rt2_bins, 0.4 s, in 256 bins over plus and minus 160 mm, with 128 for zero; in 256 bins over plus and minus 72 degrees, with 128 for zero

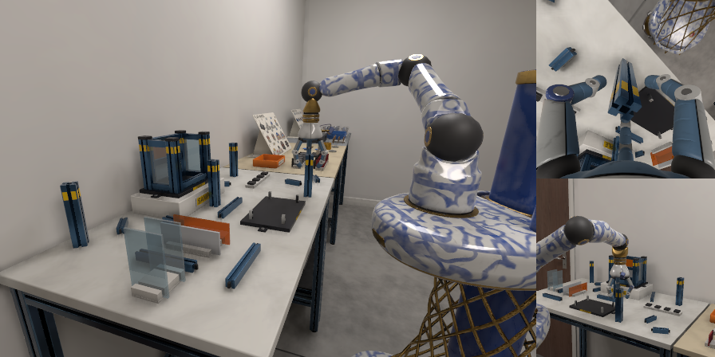R 310 -370 132, -1 0 -100, 19 98 0, 62, tips 0 -39 146, 34 20 147, -34 19 147. Base. Camera 538 603 355, -8 -96 -28, -100 8 1

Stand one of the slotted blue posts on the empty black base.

0 128 128 128 128 128 128 187 128 141 128 120 123 129 136 124 129 128 128 128
